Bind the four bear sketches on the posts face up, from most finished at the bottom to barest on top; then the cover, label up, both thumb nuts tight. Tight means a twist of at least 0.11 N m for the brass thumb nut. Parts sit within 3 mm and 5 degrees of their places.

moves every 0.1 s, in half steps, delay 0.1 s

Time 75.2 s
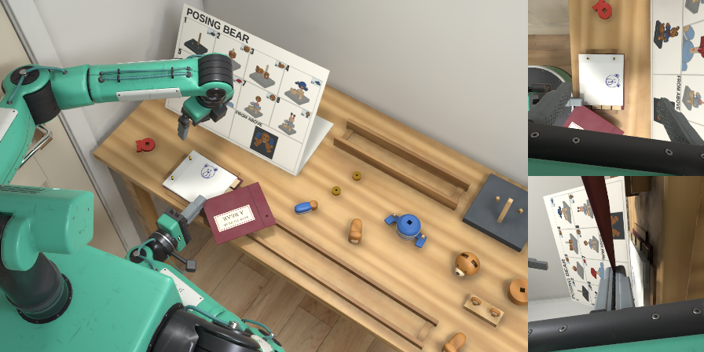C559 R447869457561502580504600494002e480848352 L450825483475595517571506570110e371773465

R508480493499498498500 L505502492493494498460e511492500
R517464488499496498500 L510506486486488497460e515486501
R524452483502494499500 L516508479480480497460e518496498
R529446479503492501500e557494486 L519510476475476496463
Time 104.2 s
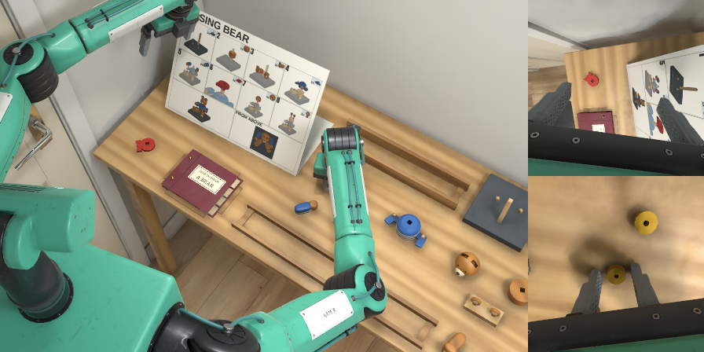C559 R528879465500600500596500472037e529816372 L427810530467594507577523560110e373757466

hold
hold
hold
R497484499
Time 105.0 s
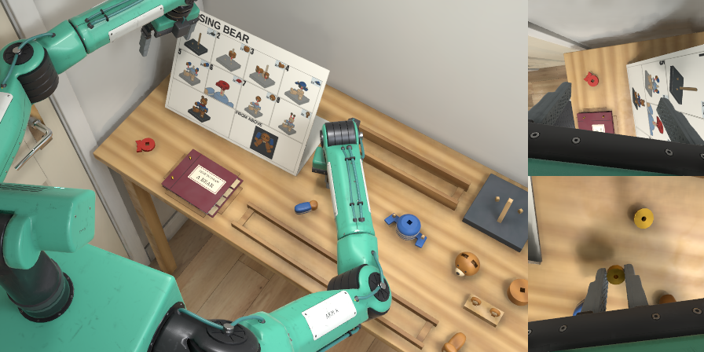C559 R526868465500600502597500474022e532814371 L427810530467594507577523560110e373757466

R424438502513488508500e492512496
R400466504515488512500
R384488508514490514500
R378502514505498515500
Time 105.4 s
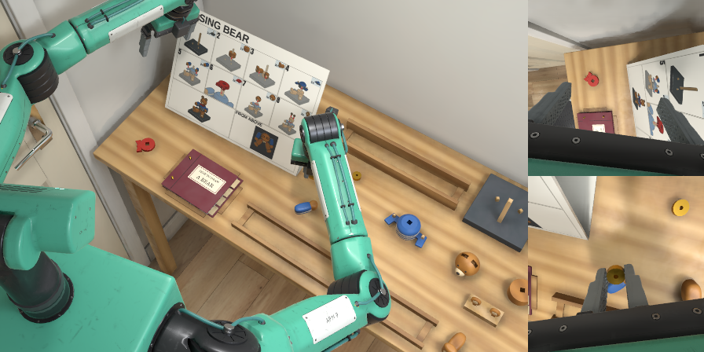C559 R508860467492599511598510482022e529818370 L427810530467594507577523560110e373757466

R379506518495504510500
R379506524488504507500
R383504529484498502500
R382500528485490495500
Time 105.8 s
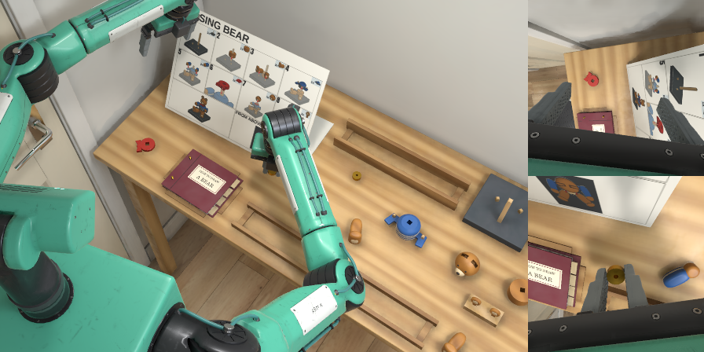C559 R486861471487599506597514480022e519820377 L427810530467594507577523560110e373757466

R380498522488484491500
R378498514495478491500e412486557
R377494512497472492500
R377492506499468492500
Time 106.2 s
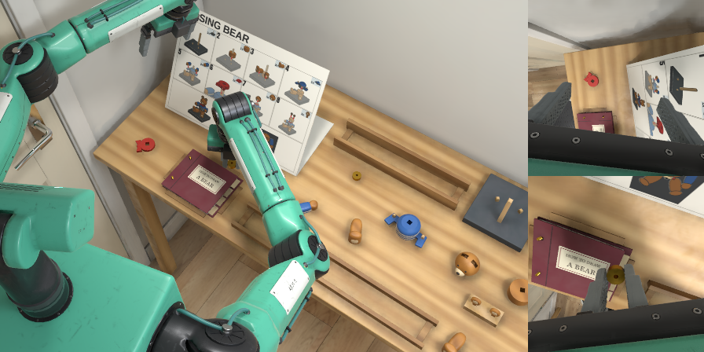C559 R461862476492600497599508492022e503817390 L427810530467594507577523560110e373757466

R381490505504466492500
R387494500506466494500
R394502496507468495500e445474530 L501498496
R413508493505474496500e458476524
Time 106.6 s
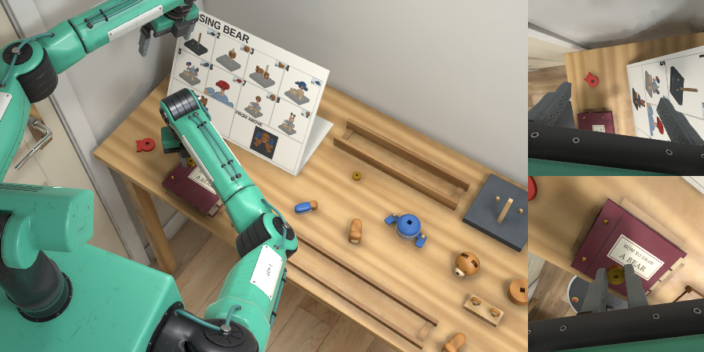C559 R434861478499600498598501519022e485812400 L427811530467594507577523560110e373757466

R442514493504482499500
R470518494503488501500
R490520495
R499516496
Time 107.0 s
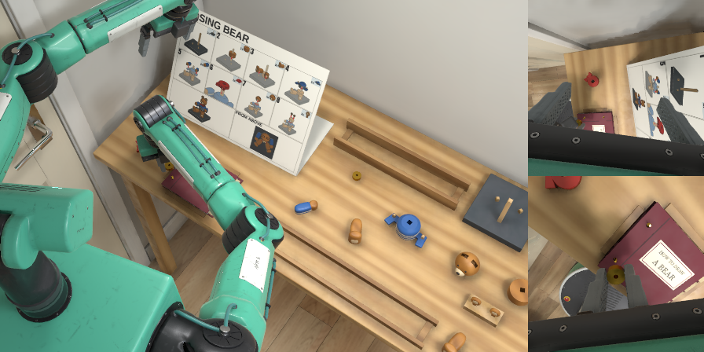C559 R425865477500600500596500528022e480811401 L427811530467594507577523560110e373757466

hold
R501500496
hold
hold
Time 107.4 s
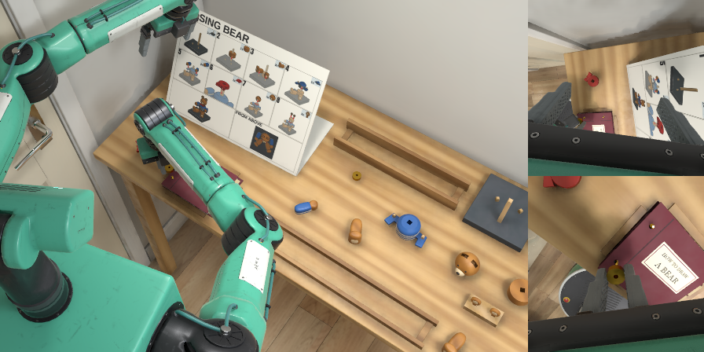C559 R425866477500600500596500528022e480812401 L427811530467594507577523560110e373757466

hold
hold
R503496497
hold
R503498497
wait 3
R501502497
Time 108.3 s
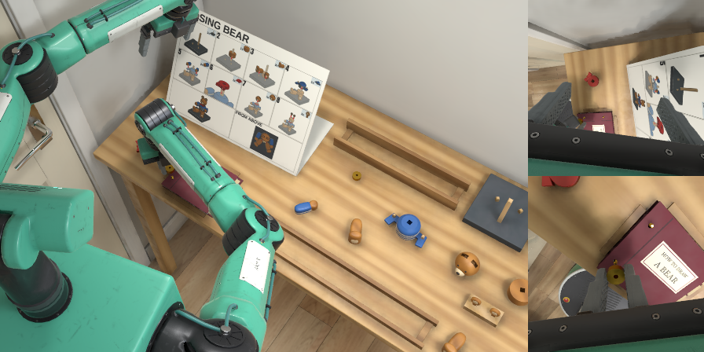C559 R425866477500600500596500528022e480812401 L427811530467594507577523560110e373757466

R501506497499502498500
R501508497
R501508497500500500500
R501508497
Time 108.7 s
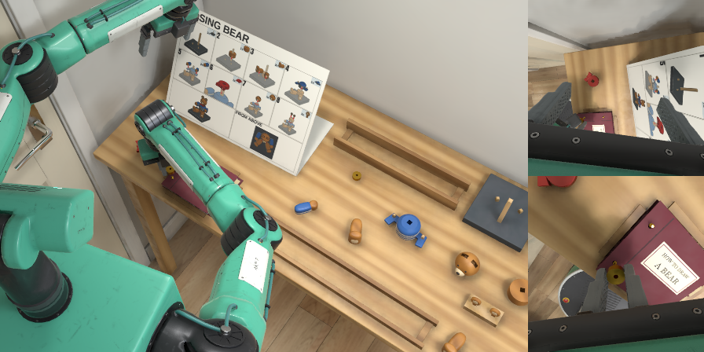C559 R426868477500600500596500527022e479812401 L427811530467594507577523560110e373757466

R501508497
R501506497
R501506497
R501508497
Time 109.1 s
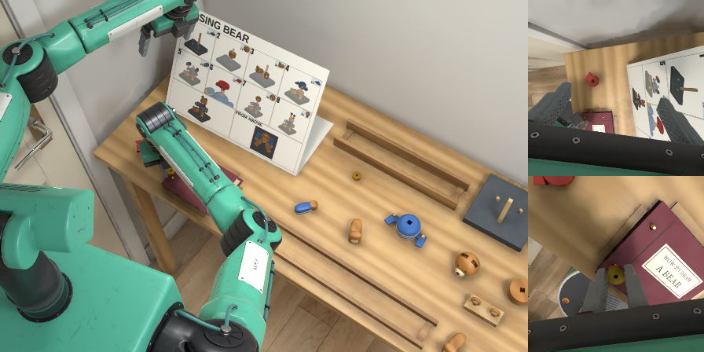C559 R426870477500600500596500527022e479812400 L427811530467594507577523560110e373757466

R499508498
R499508498
R501508497
R501508496
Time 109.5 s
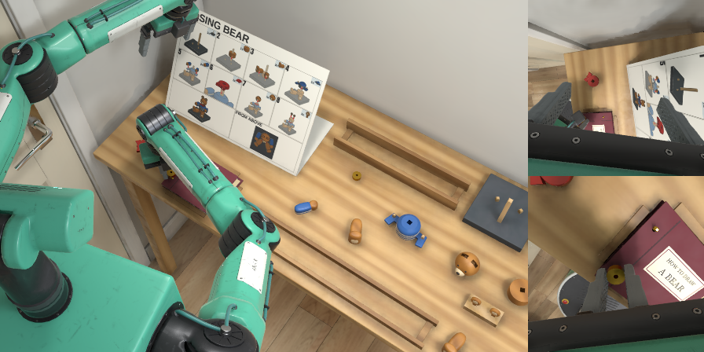C559 R425873477500600500596500528022e478813400 L427811530467594507577523560110e373757466

R501508496
R501510497
R501498497
hold
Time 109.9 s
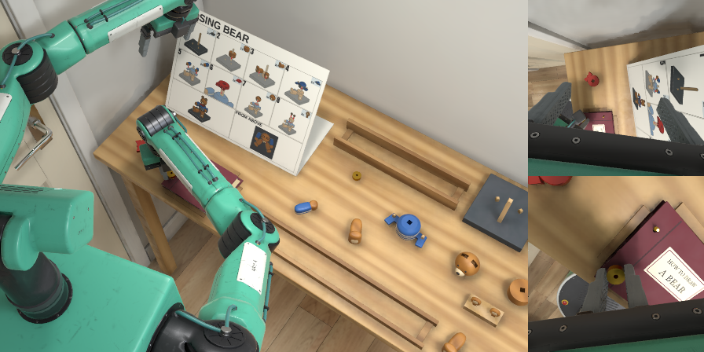C559 R425873477500600500596500528022e478813400 L427810529467594507577523560110e373757466

hold
hold
hold
hold
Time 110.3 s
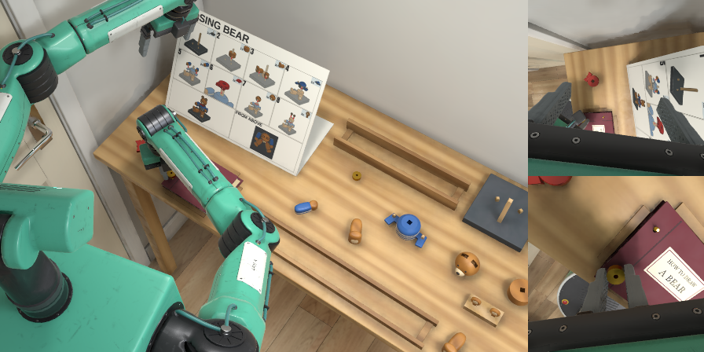C559 R425873477500600500596500528022e478813400 L427811530467594507577523560110e373757466

R501498496
hold
R499498496
R499502496
R499506496
R499510498
R500514500
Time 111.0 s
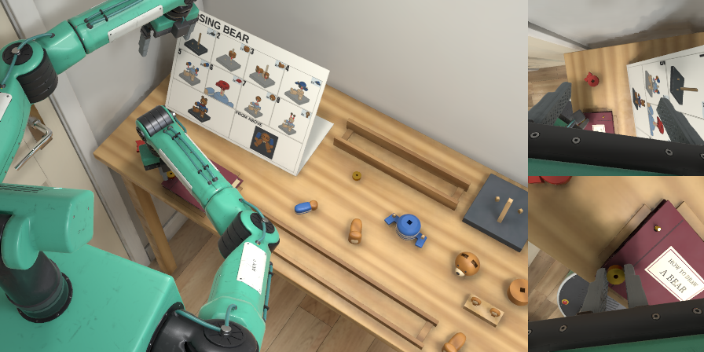C559 R425874477500600500596500527022e478813400 L427810530467594507577523560110e373757466

hold
R501498497
hold
hold
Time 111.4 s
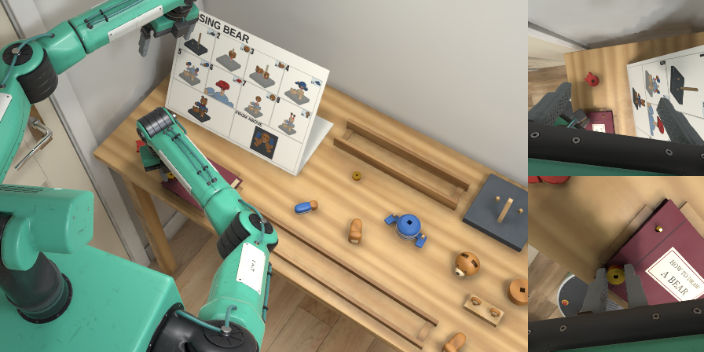C559 R425874477500600500596500528022e477813400 L427811530467594507577523560110e373757466

hold
hold
hold
R501498497500548500504
R501498497500596500500
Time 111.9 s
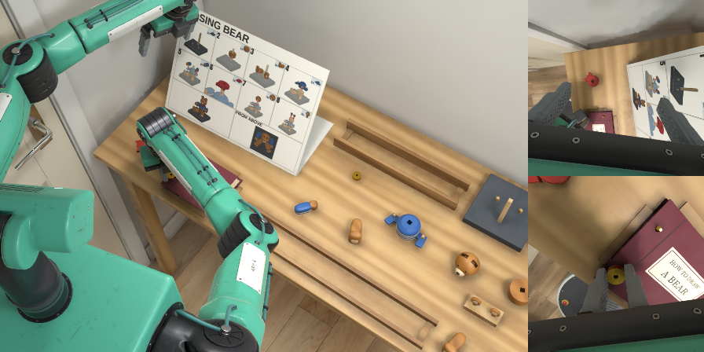C559 R425874477500600500597500525022e477814399 L427811530467594507577523560110e373757466

R501498497502618499500
R501498497502620499500
R501498496500620500500
R501498496500620500500
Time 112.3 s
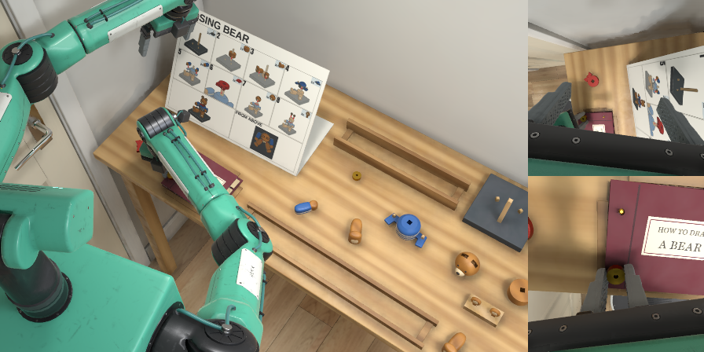C559 R425874477500600500583500444022e473818396 L427811530467594507577523560110e373757466

R501498497500620500500
R501498497500620500500e476506494
R501498497499620498500e485500499
R501498497499620498500e493494505
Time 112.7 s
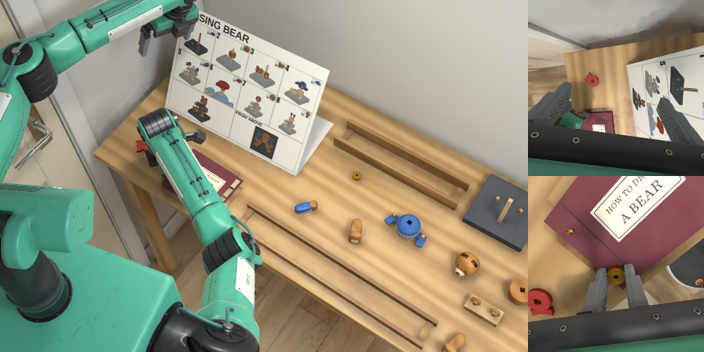C559 R425874477500600500512500401022e468821394 L427811530467594507577523560110e373757466

R501498497500620500500e500494506
R501498496500620500500e495496504
R501498496500620500500e495496504
R501498496500620500500e498494505
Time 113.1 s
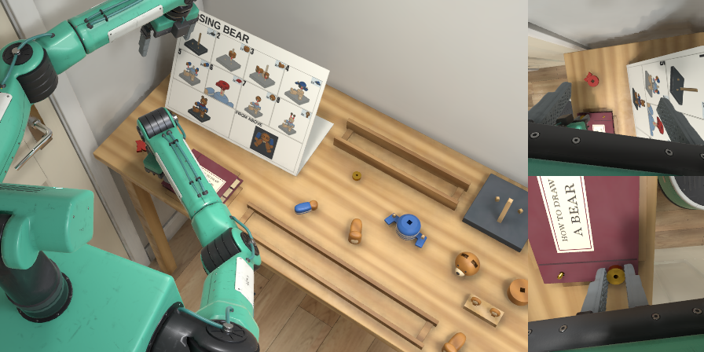C559 R425874477500600499432500427022e468821394 L427811530467594507577523560110e373757466

R501498497499620498500e498492505
R501498497499620498500e498494505
R501498497502620499500e502494506
R501498497502620499500e496498501
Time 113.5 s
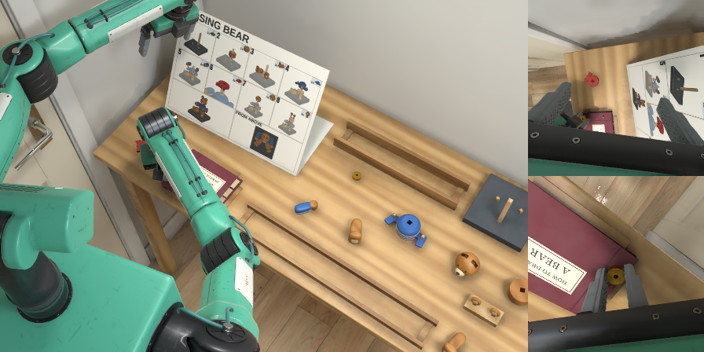C559 R425875477500600499400500504022e469820394 L427811530467594507577523560110e373757466

R501498497501620497500e494496502
R499498498499620498500e497494503
R499498498500620500500e499494504
R501498497500622500500e499496504
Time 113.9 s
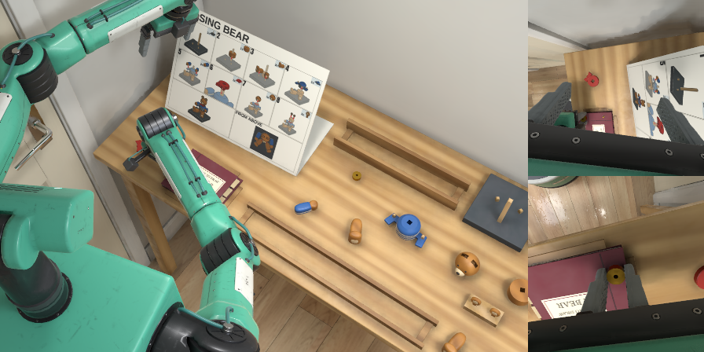C559 R425875477500600499438501578022e468820394 L427811530467594507577523560110e373757466

R501498496502622499500e499498503
R501498496502620499500e496498501
R501498497500620500500e497496503
R501498497500612500500e497496503
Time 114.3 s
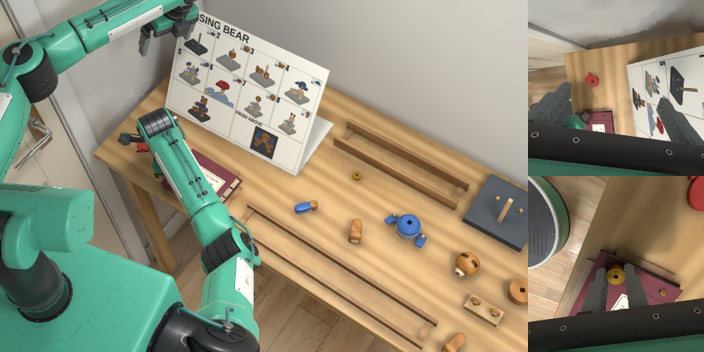C559 R425875477500600499520501598022e468821394 L427811530467594507577523560110e373757466

R501498497502572499500
R501498497502528499500
hold
R501498497500500500500
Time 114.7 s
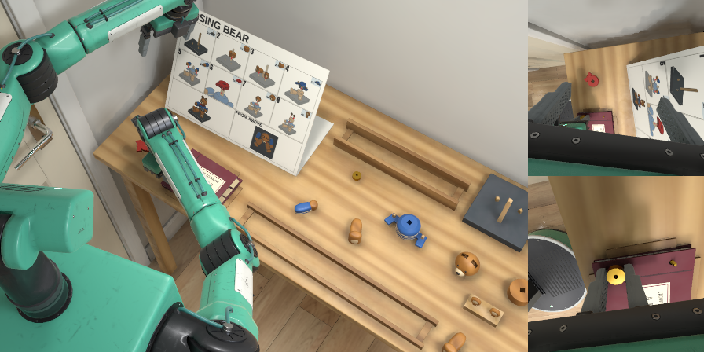C559 R425875477500600500559500581022e468821394 L427811530467594507577523560110e373757466

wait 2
R501498497500452500514e514486514
R501498497500402500509
R501498497500376500500
R501498497500376500500e524474519
